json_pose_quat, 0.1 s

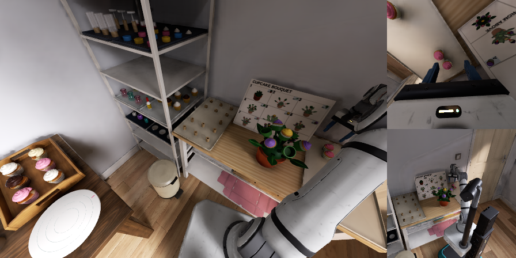R 626 -336 153, 4 -3 -100, 70 71 0, 62. Base. Camera -2 177 641, 64 23 -74, 34 -94 0
{"arm": {"position": [0.626, -0.336, 0.153], "rotation": [0.023, 0.381, 0.924, -0.007], "gripper": 0.062}, "base": [0.000, 0.000, 0.000]}

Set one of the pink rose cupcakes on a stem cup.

{"arm": {"position": [0.643, -0.375, 0.118], "rotation": [0.067, 0.376, 0.924, -0.026]}}
